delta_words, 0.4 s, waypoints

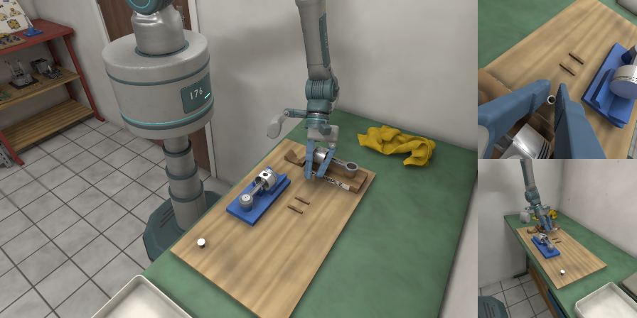R 183 624 648, -15 78 -61, -97 0 24, 13. Camera 675, -3 65 76, 100 4 0

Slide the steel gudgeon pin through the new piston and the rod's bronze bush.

R left 1 up 4 near 1 tipaway 0 close 13
